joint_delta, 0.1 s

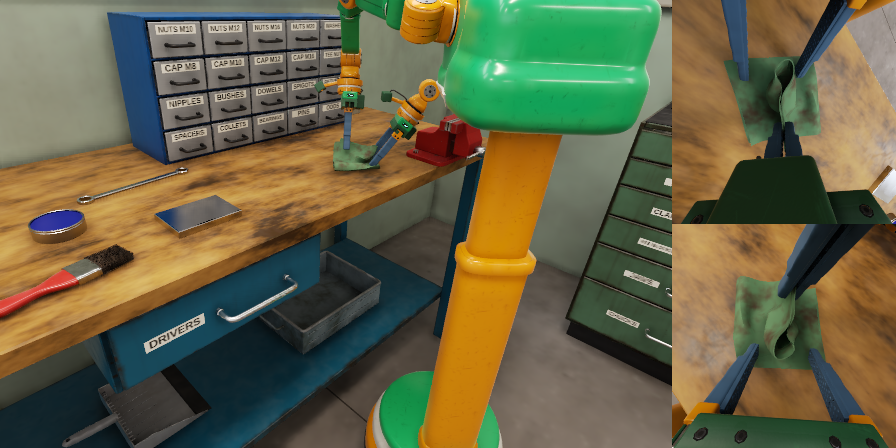R joints 62 -20 -107 56 -105 37 -7, 289 228 897, 1 56 -83, 100 -4 -1, 68. L joints -67 145 9 86 139 -51 -82, 293 305 930, -33 2 -94, -94 -2 33, 3. Torso joints 900. Camera -830 360 1293, 88 -3 -48, -1 -100 4

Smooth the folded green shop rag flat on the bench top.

R498502493513486497520506 L501499500500500500500497
